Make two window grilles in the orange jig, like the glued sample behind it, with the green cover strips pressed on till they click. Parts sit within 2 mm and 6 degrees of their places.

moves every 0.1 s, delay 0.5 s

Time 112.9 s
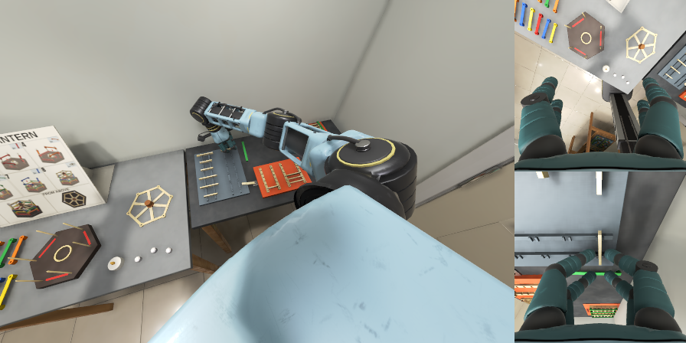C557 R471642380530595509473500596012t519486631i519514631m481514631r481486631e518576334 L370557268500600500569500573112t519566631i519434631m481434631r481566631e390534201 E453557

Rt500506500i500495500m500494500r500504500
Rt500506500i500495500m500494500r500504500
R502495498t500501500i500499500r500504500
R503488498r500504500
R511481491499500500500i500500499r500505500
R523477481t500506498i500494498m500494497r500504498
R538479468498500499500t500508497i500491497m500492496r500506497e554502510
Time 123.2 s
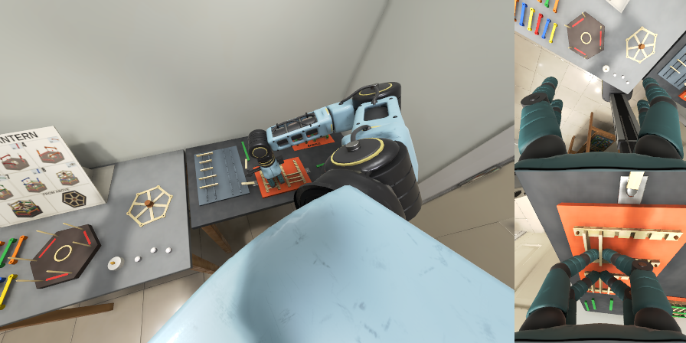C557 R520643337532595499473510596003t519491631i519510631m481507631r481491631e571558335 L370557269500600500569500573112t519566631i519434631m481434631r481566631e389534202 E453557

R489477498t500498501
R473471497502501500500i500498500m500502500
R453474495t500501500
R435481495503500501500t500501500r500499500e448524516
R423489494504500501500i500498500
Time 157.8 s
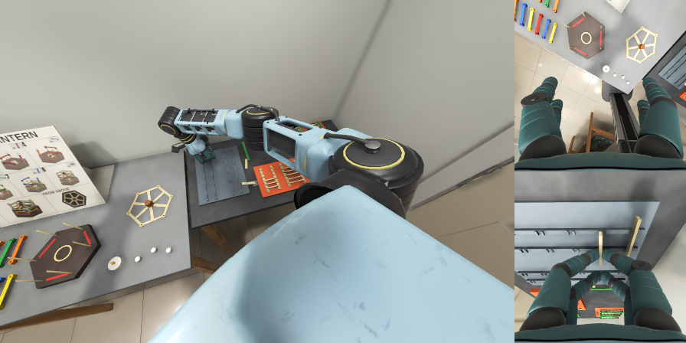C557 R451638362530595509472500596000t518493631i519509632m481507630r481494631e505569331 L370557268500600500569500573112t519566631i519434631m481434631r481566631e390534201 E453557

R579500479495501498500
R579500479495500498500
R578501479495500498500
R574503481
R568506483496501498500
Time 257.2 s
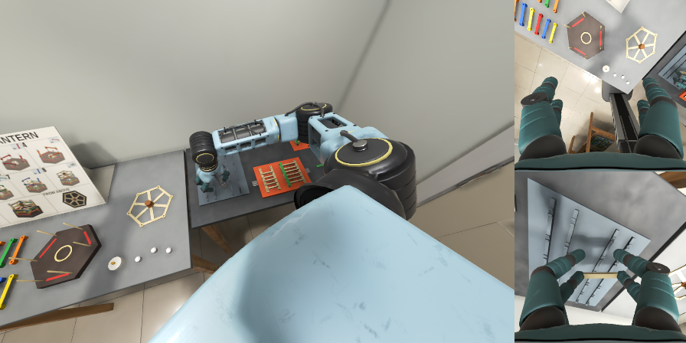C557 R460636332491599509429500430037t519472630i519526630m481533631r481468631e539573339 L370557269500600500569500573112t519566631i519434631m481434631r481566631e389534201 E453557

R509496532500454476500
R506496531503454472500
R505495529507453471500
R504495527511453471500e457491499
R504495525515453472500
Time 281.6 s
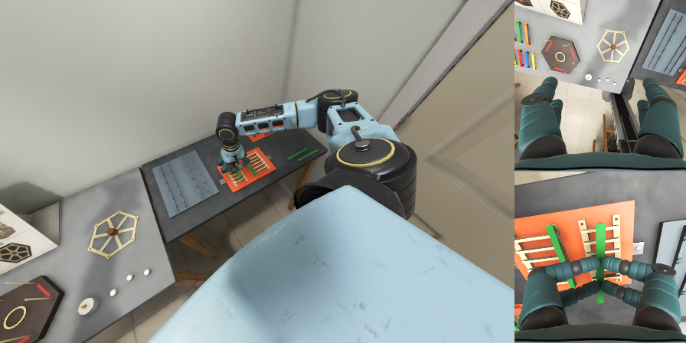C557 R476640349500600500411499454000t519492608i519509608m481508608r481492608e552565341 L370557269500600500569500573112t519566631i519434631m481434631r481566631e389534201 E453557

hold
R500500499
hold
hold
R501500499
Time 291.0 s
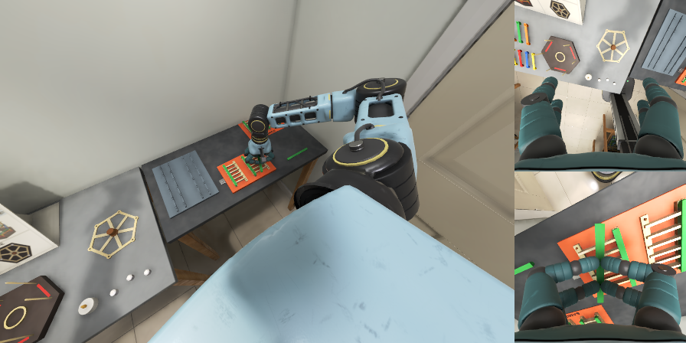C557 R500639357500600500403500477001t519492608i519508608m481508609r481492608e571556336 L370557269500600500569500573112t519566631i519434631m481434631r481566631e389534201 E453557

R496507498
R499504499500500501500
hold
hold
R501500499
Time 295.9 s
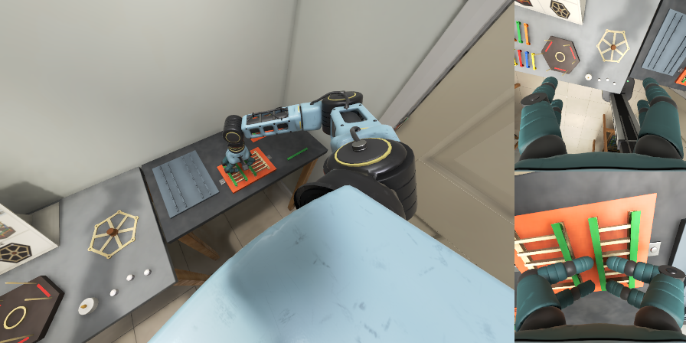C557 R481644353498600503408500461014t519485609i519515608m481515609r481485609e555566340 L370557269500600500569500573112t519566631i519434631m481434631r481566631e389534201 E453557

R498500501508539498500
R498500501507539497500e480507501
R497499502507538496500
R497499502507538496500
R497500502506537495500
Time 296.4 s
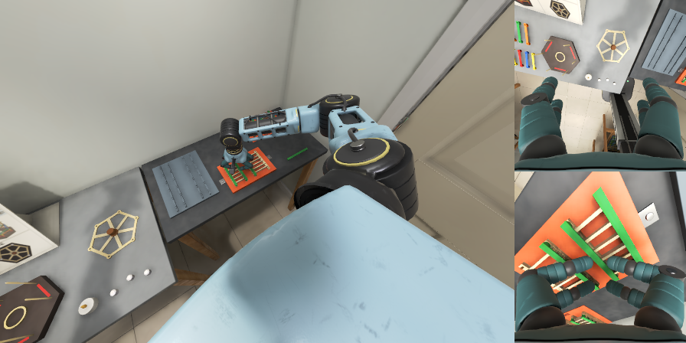C557 R481643354501599514401500511015t519484609i519515609m481515609r481485609e553568339 L370557269500600500569500573112t519566631i519434631m481434631r481566631e389534201 E453557

R497502503506534495500
R496504503504528496500
R497503502503518497500
hold
hold
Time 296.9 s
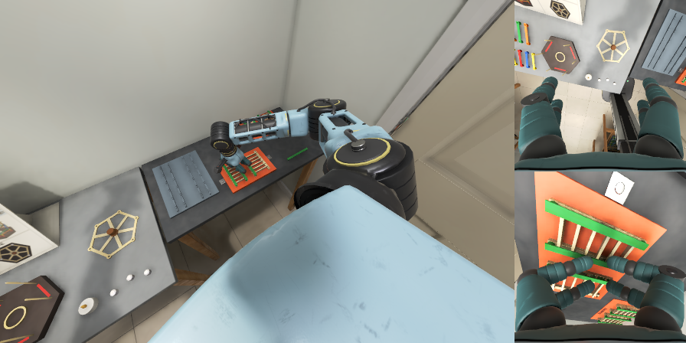C557 R480643355514597519420500560015t519484609i519515609m481515609r481485609e546571339 L370557269500600500569500573112t519566631i519434631m481434631r481566631e389534201 E453557

hold
hold
hold
R501501500t500505500i500495500m500495500r500505500
R501503501
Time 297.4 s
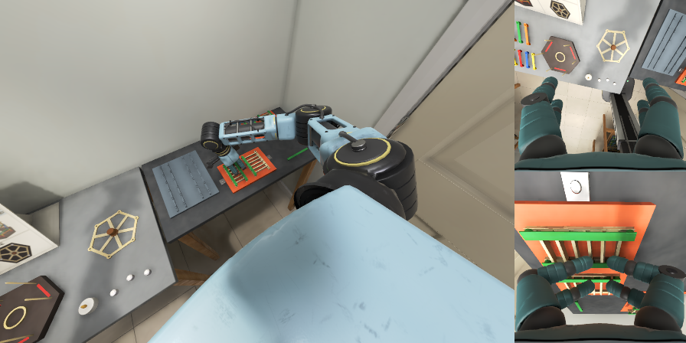C557 R479644356526595517445500584015t519484609i519515609m481515609r481485609e539574338 L370557269500600500569500573112t519566631i519434631m481434631r481566631e389534201 E453557

R501506501t500505500i500495500m500495500r500505500
R501506501t500505500i500495500m500495500r500505500
R501506500t500505500i500495500m500495500r500505500
R501504499t500505500i500495500m500495500r500505500
R501504499t500501500i500499500m500499500r500501500
Rt500502499i500497498m500497498r500503498
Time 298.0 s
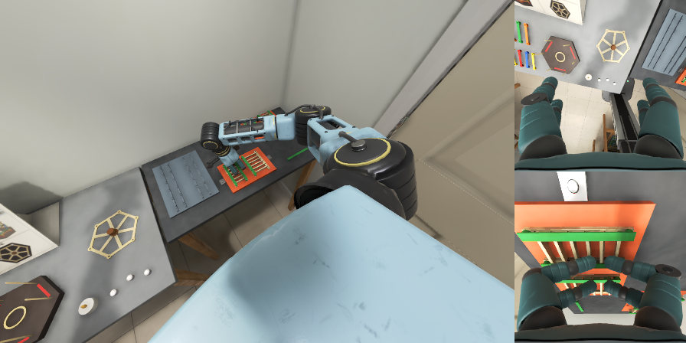C557 R479645356526595517446500584007t519489609i519512609m481511609r481488609e539575338 L370557269500600500569500573112t519566631i519434631m481434631r481566631e389534201 E453557

R501502499t500503498i500495497m500495497r500505497
R501502499i500495497m500495497r500505497
R501499499
hold
hold
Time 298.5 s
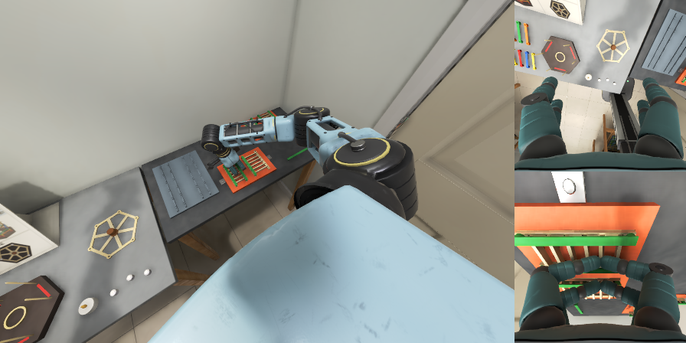C557 R479647357526595517445500584000t519493610i519507610m481507610r481493610e538575338 L370557269500600500569500573112t519566631i519434631m481434631r481566631e389534201 E453557

hold
hold
hold
hold
hold
R500500500
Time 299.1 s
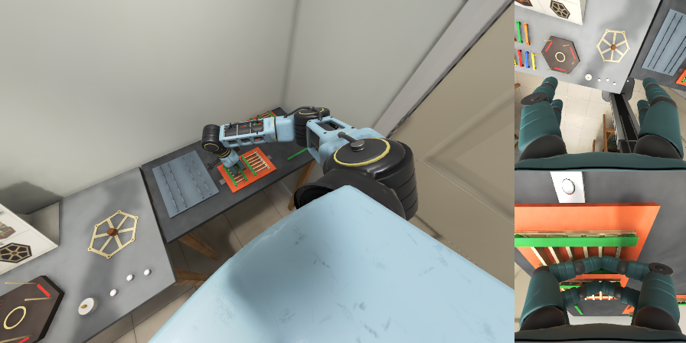C557 R479647357526595517446500584000t519495609i519507609m481506609r481494609e538575338 L370557269500600500569500573112t519566631i519434631m481434631r481566631e389534201 E453557

hold
R499500501
hold
hold
hold
hold
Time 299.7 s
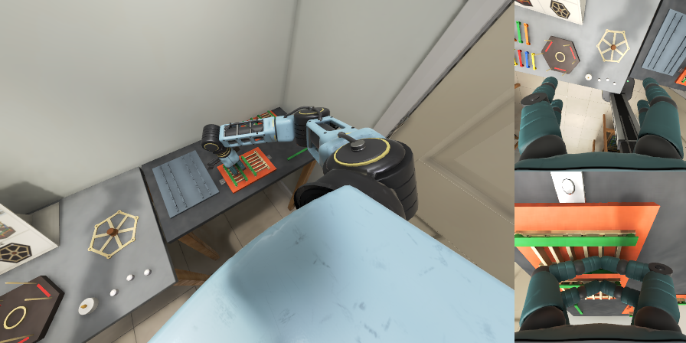C557 R479647357526595517446500584000t519495609i519506609m481506609r481494609e538575338 L370557269500600500569500573112t519566631i519434631m481434631r481566631e389534201 E453557

R500500500
R500500501
R500499501500501500500
R501497501
R505492502
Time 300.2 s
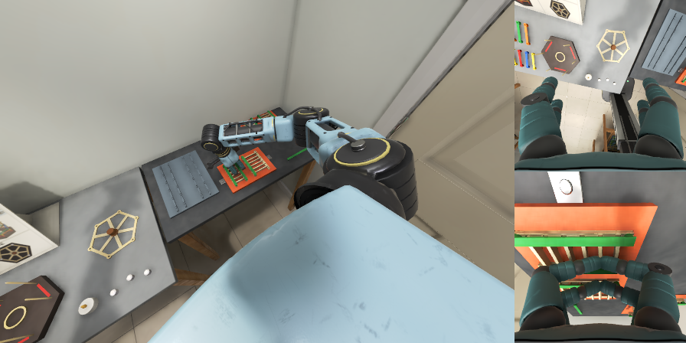C557 R479647357526595517445500584000t519495609i519506609m481506609r481494609e538576338 L370557269500600500569500573112t519566631i519434631m481434631r481566631e389534201 E453557

R511487505i500498498m500497498r500503498
R524485513i500497498
R538487520i500498499
R548492527t500501499
R551497529
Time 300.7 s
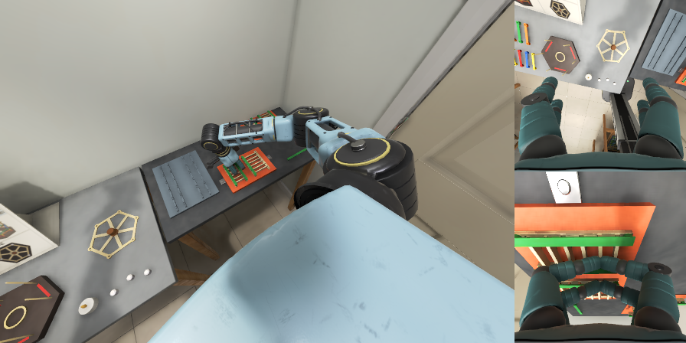C557 R479647358526595517446500584000t519495609i519506609m481506609r481494609e538575338 L370557269500600500569500573112t519566631i519434631m481434631r481566631e389534201 E453557

R544504525
R533508518
R519507510i500498498
Ri500498499
hold
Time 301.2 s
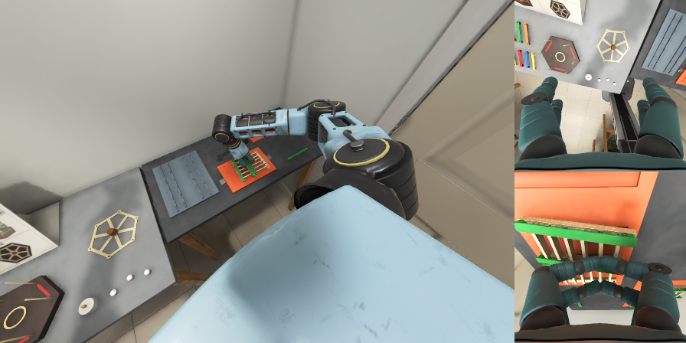C557 R490643364526595517446500584000t519495609i519506609m481506609r481494609e547572339 L370557269500600500569500573112t519566631i519434631m481434631r481566631e389534201 E453557

hold
Rt500502500
R502504500i500497500m500496498r500504498
Rt500503499m500496497r500504497
hold
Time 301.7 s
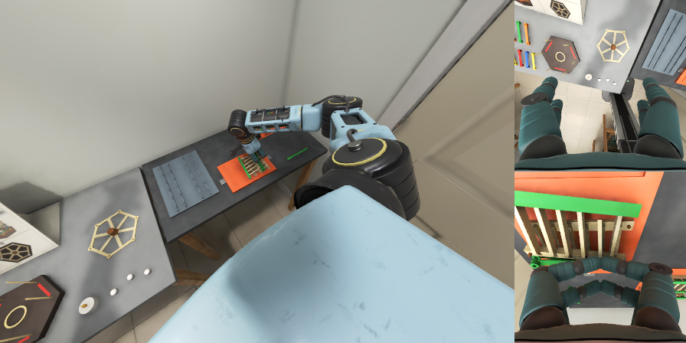C557 R500644370526595517446500584000t519495608i519506608m481506609r481494609e555568339 L370558269500600500569500573112t519566631i519434631m481434631r481566631e389534202 E453557

hold
hold
hold
hold
hold
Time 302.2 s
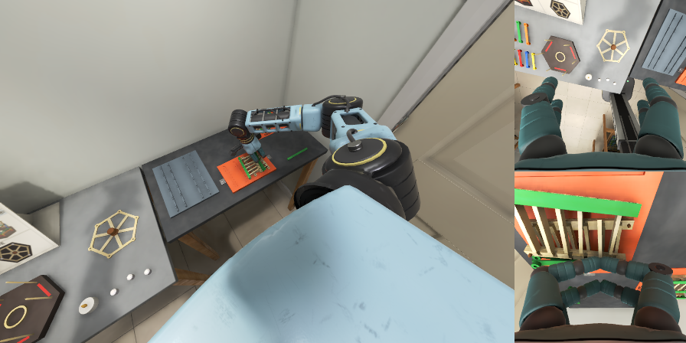C557 R500644370525595517446500584000t519495608i519506608m481506609r481494609e555568339 L370558269500600500569500573112t519566631i519434631m481434631r481566631e389534202 E453557

hold
hold
hold
hold
hold
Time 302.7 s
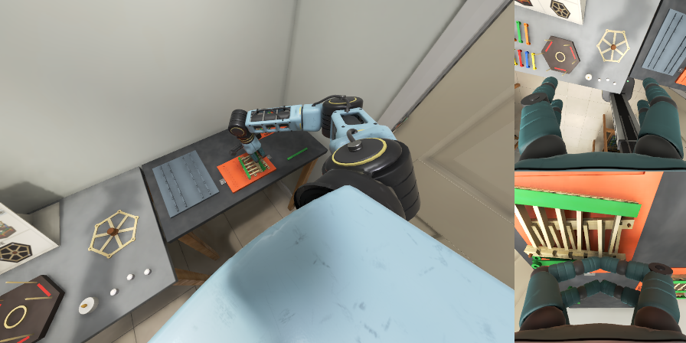C557 R500644370525595517446500584000t519495608i519506608m481506609r481494609e555568339 L370557269500600500569500573112t519566631i519434631m481434631r481566631e389534202 E453557

hold
hold
hold
hold
hold
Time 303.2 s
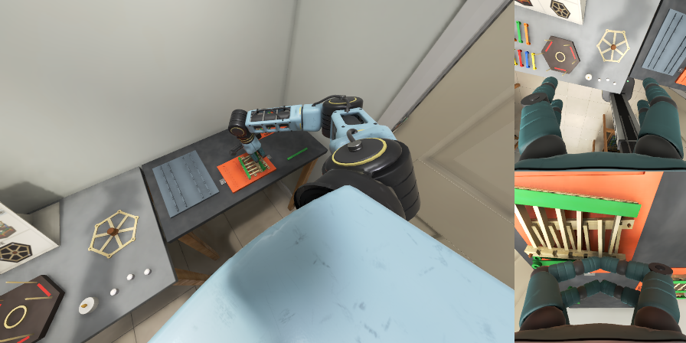C557 R500644370525595517446500584000t519495608i519506608m481506609r481494609e556568339 L370557269500600500569500573112t519566631i519434631m481434631r481566631e389534202 E453557

hold
hold
hold
hold
hold
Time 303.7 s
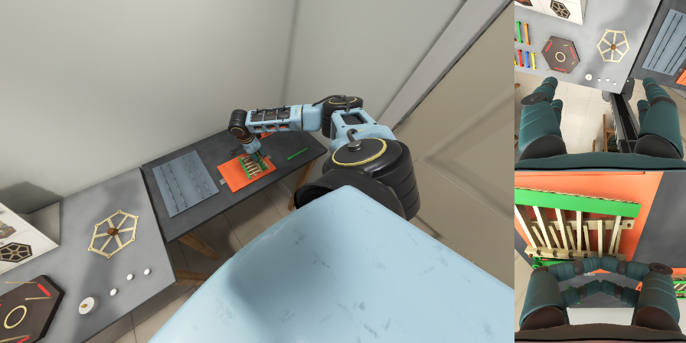C557 R500644370525595517446500584000t519495608i519506608m481506609r481494609e556568339 L370557269500600500569500573112t519566631i519434631m481434631r481566631e389534202 E453557

hold
hold
hold
hold
hold
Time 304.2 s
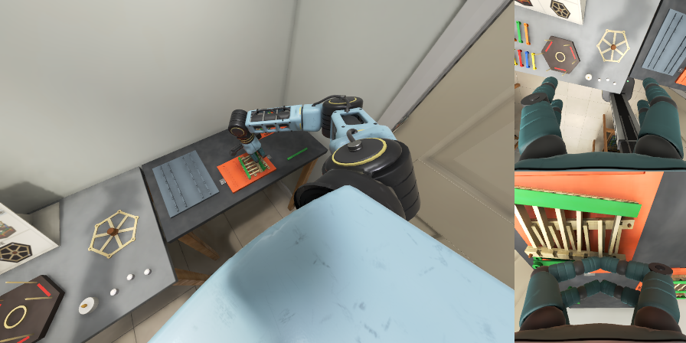C557 R500644370525595517446500584000t519495608i519506608m481506609r481494609e556568339 L370557269500600500569500573112t519566631i519434631m481434631r481566631e389534202 E453557

R502505500
R502508500
R501500500500500500500
Rt500503498i500498501
hold
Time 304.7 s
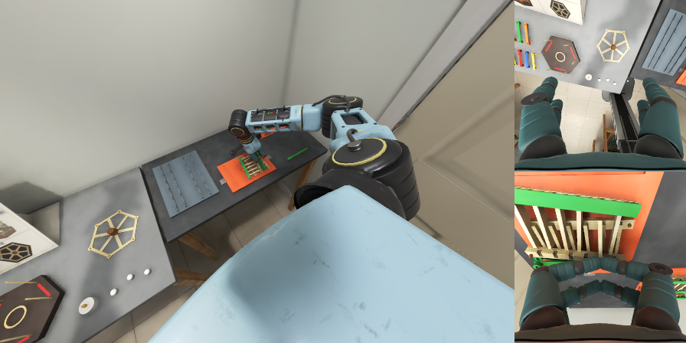C557 R500644370525595517446500584000t519495608i519506608m481506609r481494609e556568339 L370557269500600500569500573112t519566631i519434631m481434631r481566631e389534202 E453557

hold
hold
hold
hold
hold
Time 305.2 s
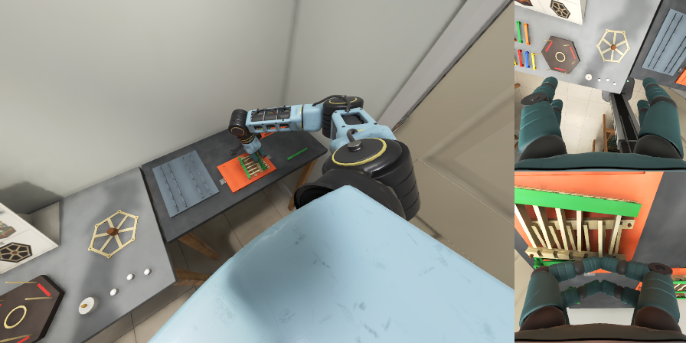C557 R500644370525595516446500584000t519495608i519506608m481506609r481494609e556568339 L370557269500600500569500573112t519566631i519434631m481434631r481566631e389534202 E453557

hold
R500501498501500499500
R500500498
R500499498
R501498499
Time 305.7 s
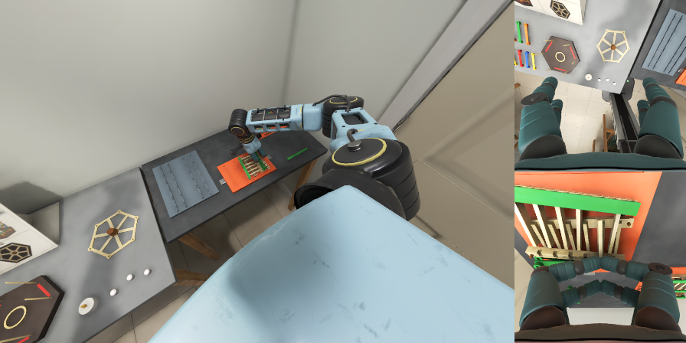C557 R500644370525595517446500584000t519495608i519506608m481506609r481494609e556568339 L370557269500600500569500573112t519566631i519434631m481434631r481566631e389534202 E453557

R501496499
R501495499t500502499i500497498
R501495499500500500500t500501500m500497498r500503498
hold
hold
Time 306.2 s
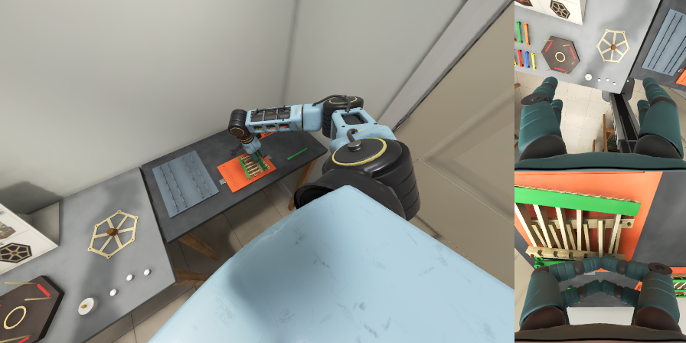C557 R500643370526595517446499584000t519495608i519506609m481506609r481494609e556568339 L370557269500600500569500573112t519566631i519434631m481434631r481566631e389534201 E453557

Ri500496497
Rt500502499m500496498r500504498
Ri500495496m500496497r500504497
hold
Rt500497500i500500498m500501499r500499499
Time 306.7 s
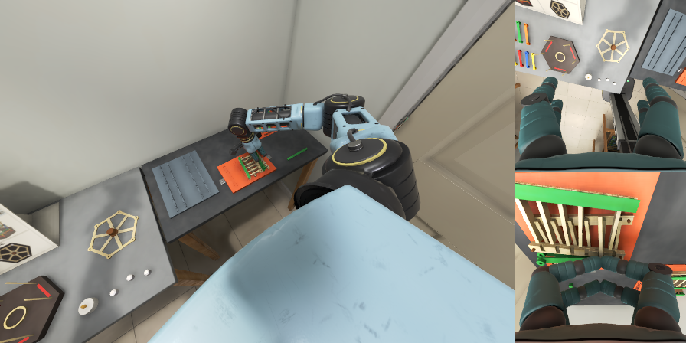C557 R501642370526595517446500584000t519495608i519507610m481506609r481494609e556567339 L370557269500600500569500573112t519566631i519434631m481434631r481566631e389534201 E453557

Rt500489501i500509499m500510500r500490500
Rt500485500i500515499m500516500r500484500
Rt500486500i500515500m500515500r500485500
Rt500491500
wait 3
R500498499
R501496499
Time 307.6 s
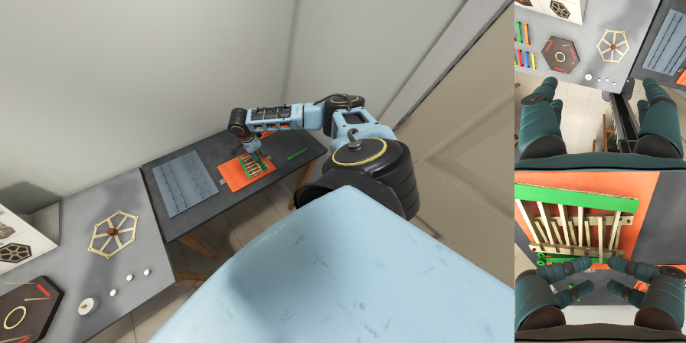C557 R500642370526595517446500584021t519481609i519518609m481519609r481481609e556567339 L370557269500600500569500573112t519566631i519434631m481434631r481566631e389534201 E453557

R502490498499500502500
R504485497497500505500
R507481495493500510500
R511481494490500515500
R515483492488500518500
R517486491487500519500
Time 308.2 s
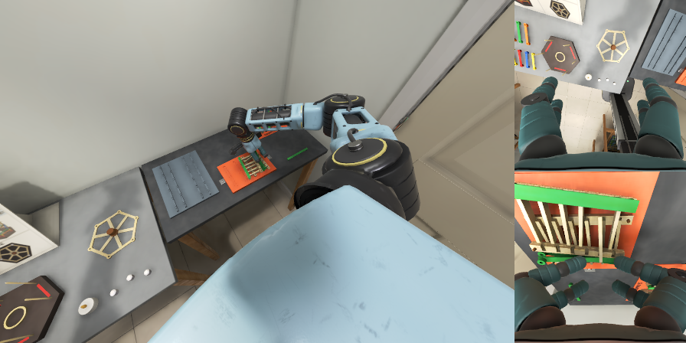C557 R501641370526595517446500584030t519477609i519523609m481523609r481477609e556567339 L370557269500600500569500573112t519566631i519434631m481434631r481566631e389534201 E453557

R513490493490500515500
R508494496
hold
hold
hold
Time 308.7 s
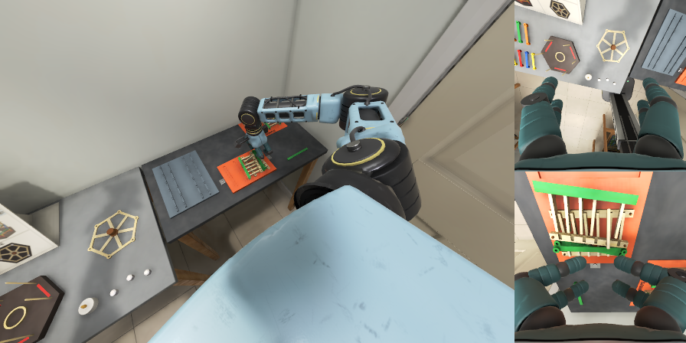C557 R503635368511599507446500584030t519477609i519523609m481523609r481477609e565561337 L370557269500600500569500573112t519566631i519434631m481434631r481566631e389534201 E453557

hold
Ri500500501m500500501r500500501
Rt500491508i500509508m500509508r500491508
Rt500472516i500533517m500533517r500467517
Rt500452513i500557510m500557510r500443510
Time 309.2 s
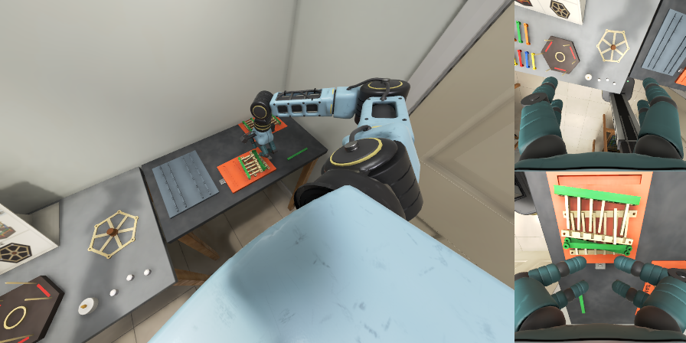C557 R506634367500600500446500584030t519477609i519523609m481523609r481477609e572556335 L370557269500600500569500573112t519566631i519434631m481434631r481566631e389534201 E453557

Rt500441497i500560497m500560497r500440497
Ri500541490m500541490r500459490
Ri500523488m500523488r500477488
Rt500492494
hold
R500499499500498500500t500505503i500494504m500492505r500508505
R501500499501486500500t500513509i500486509m500487509r500513509
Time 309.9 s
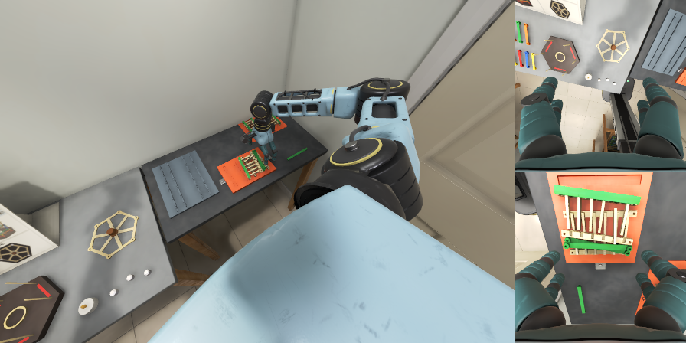C557 R506634366500600500446500584112t519429625i519572625m481572624r481428624e572556335 L370557269500600500569500573112t519566631i519434631m481434631r481566631e389534201 E453557

R501500498501473500500t500512507m500487508r500513508
R502500498502461500500t500511506i500489506m500489507r500512507
R502500499501456500500t500500499i500499501m500499501r500502501
R502500499502454500500t500512505i500482508m500482507r500519508
R502501499502454500500t500503502i500495503m500494503r500504503
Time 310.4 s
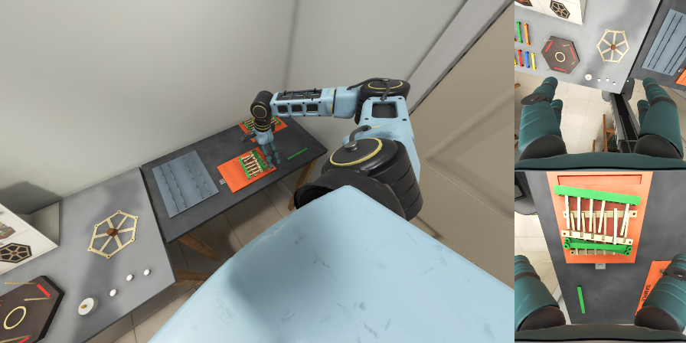C557 R506634367500600500446500584112t519407614i519594614m481591615r481408615e572556335 L370557269500600500569500573112t519566631i519434631m481434631r481566631e389534201 E453557

R502501499502454500500t500513506i500480508m500478508r500519508
R502501499502454500500t500498500i500503499m500505498r500496498
R501501499501454500500t500499501r500495498
R501501499501454500500t500496499i500508497
R501501498501454500500m500505498
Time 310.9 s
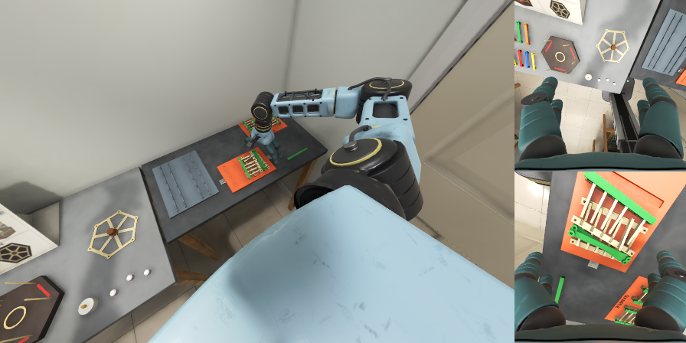C557 R506634367500600502414499551112t519421622i519579623m481577625r481423624e572555335 L370557269500600500569500573112t519566631i519434631m481434631r481566631e389534201 E453557

R502501499502454501500r500498499
R502501499502453501500
R502501499501453501500
R501501499501453501500
R501501499501454501500
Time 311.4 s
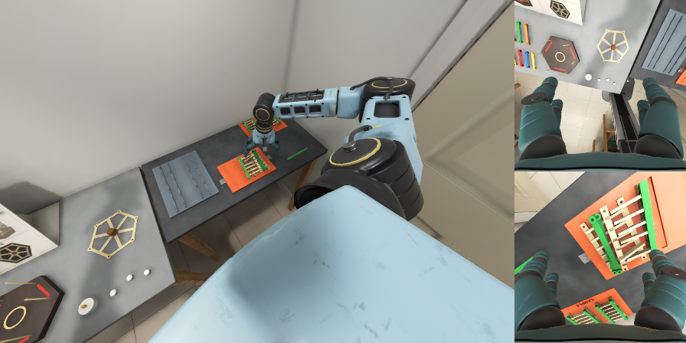C557 R506635367498600503400498490112t519425626i519574626m481573626r481427627e573555334 L370557269500600500569500573112t519566631i519434631m481434631r481566631e389534201 E453557

R501501499501454501500
R501501499501454501500
R501501499500454501500
R501501499500454502500
R501501499500454502500
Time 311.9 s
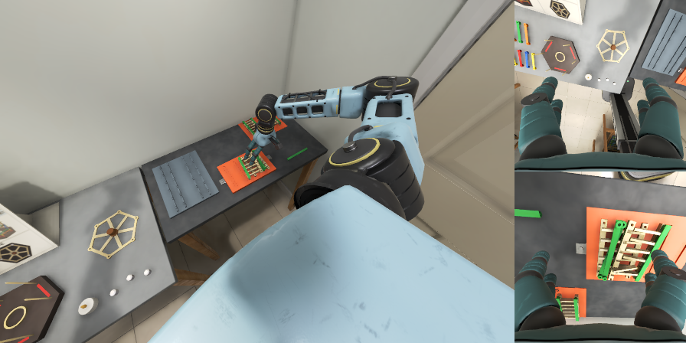C557 R506635366495600502426498433112t519425626i519575626m481575626r481425626e574554334 L370557269500600500569500573112t519566631i519434631m481434631r481566631e389534201 E453557

R501501500500454502500
R501501499500454501500
R501502499500455501500
R501507499500464501500
R501512499500475500500e492505504
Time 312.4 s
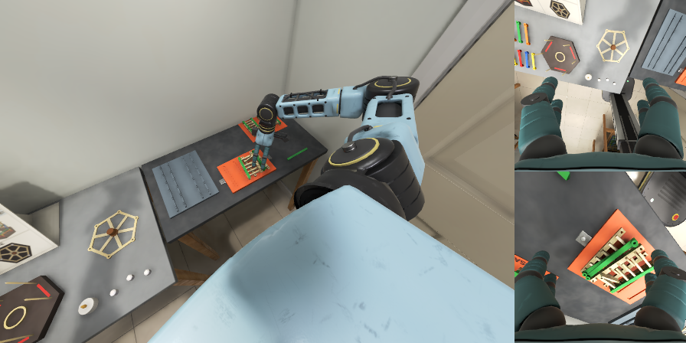C557 R506636366493600499479497402112t519425626i519575626m481575626r481425626e575554334 L370557269500600500569500573112t519566631i519434631m481434631r481566631e389534201 E453557

R500512499500487500500
hold
hold
R501500499
hold
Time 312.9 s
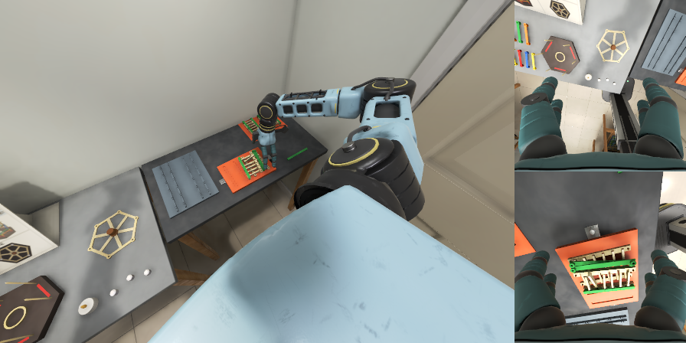C557 R507637366493600494538497408112t519425626i519575626m481575626r481425626e574555334 L370557269500600500569500573112t519566631i519434631m481434631r481566631e389534201 E453557

hold
R500502499497500502500
R500506499495501504500
R500509499
R501510499
R501509499
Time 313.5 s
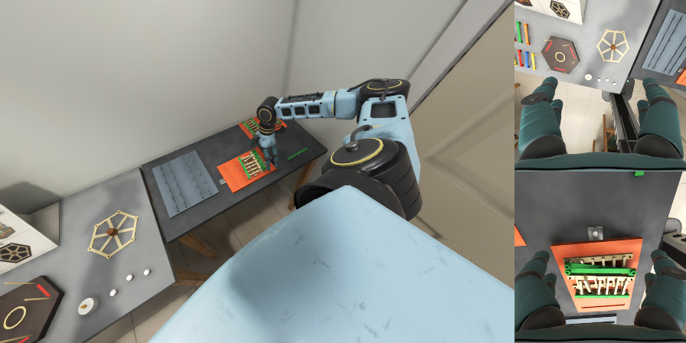C557 R507640366494600493548497413112t519425626i519575626m481575626r481425626e572556335 L370557269500600500569500573112t519566631i519434631m481434631r481566631e389534201 E453557

R501506498
R500504498
hold
R500500499
hold
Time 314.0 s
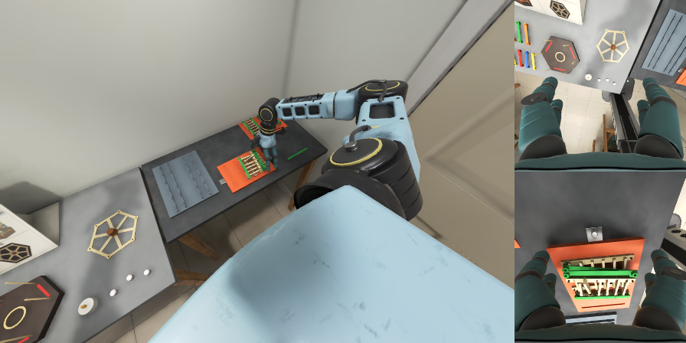C557 R507643366491599489548494412112t519425626i519575626m481575626r481425626e572557335 L370557269500600500569500573112t519566631i519434631m481434631r481566631e389534201 E453557

hold
Rt500511505i500488505m500488505r500511505
Rt500512505r500512505
Ri500489504m500489504
Rt500507502i500492502m500495502r500505502
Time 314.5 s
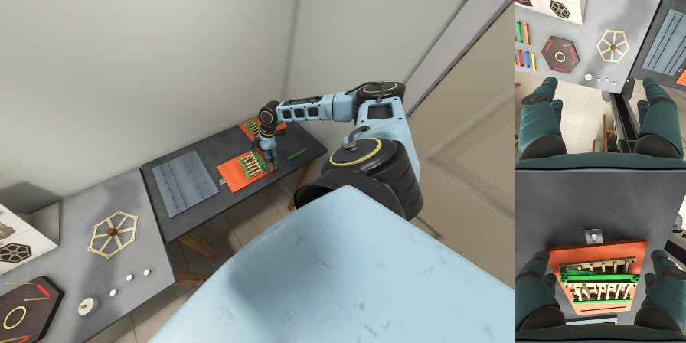C557 R507644366490599488548494412112t519425626i519575626m481575626r481425626e571558335 L370557269500600500569500573112t519566631i519434631m481434631r481566631e389534201 E453557

Rt500505502i500493503m500491504r500510504
Rt500506502i500491503m500488504r500513504
hold
hold
hold
hold
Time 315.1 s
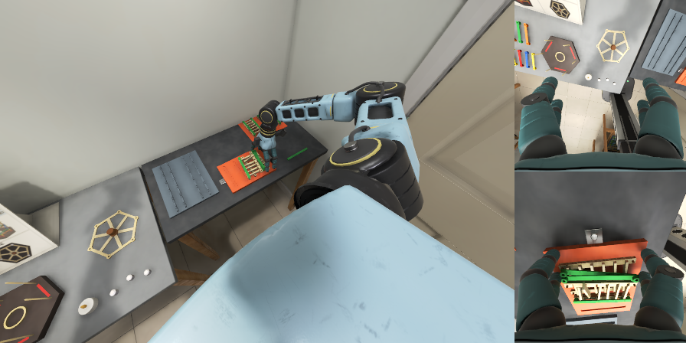C557 R507644366490599489548495412108t519438631i519562631m481567629r481433629e571557335 L370557269500600500569500573112t519566631i519434631m481434631r481566631e389534201 E453557

hold
hold
hold
hold
hold
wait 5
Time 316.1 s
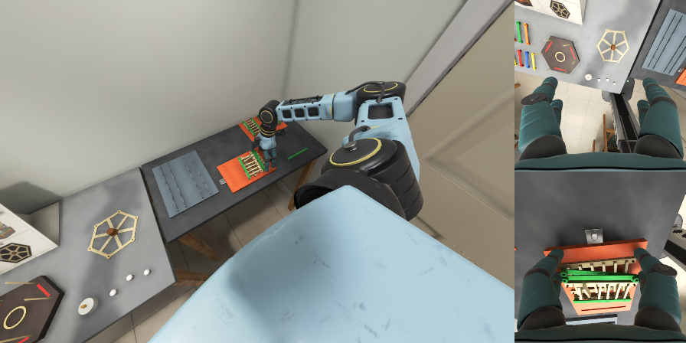C557 R507644366490599489548495412096t519442632i519554633m481566630r481434630e572557335 L370557269500600500569500573112t519566631i519434631m481434631r481566631e389534201 E453557

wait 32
R501499499
R501498499
R501495499
R501493499
R501491499
R501490499
hold
R500495499
hold
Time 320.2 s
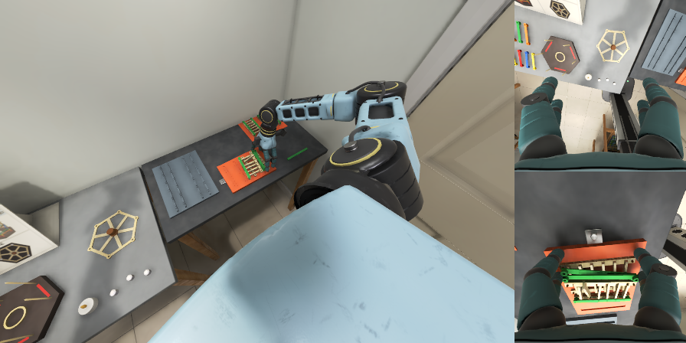C557 R507644366490599489548495412096t519443633i519554633m481566630r481434630e572557335 L370557269500600500569500573112t519566631i519434631m481434631r481566631e389534201 E453557

hold
hold
R500498499
R500497499
R500495499
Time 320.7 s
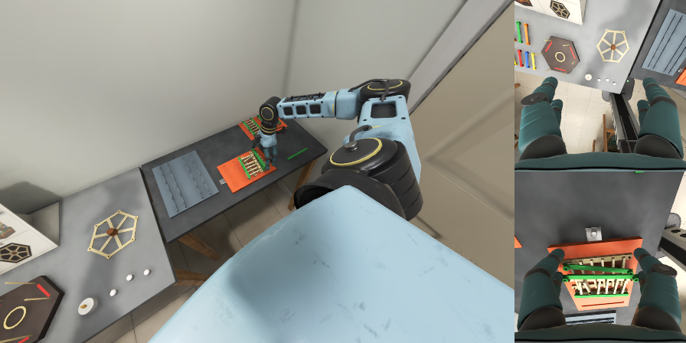C557 R507641366490599489548495412095t519443633i519554633m481566630r481434630e573556335 L370557269500600500569500573112t519566631i519434631m481434631r481566631e389534201 E453557

R500493499
R498490497
R494488495
R486489492501500501500
R479490489
R469493485502498501500
R461495482502494501500
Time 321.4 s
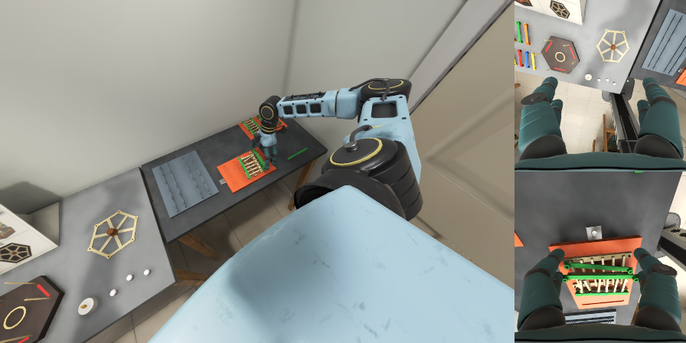C557 R507640366490599489548495412095t519443633i519554633m481566630r481434630e573555335 L370557269500600500569500573112t519566631i519434631m481434631r481566631e389534201 E453557

R453496480504488499500
R448496479506482496500
R444496479510475491500
R442495478515470487500
R441495477519467485500
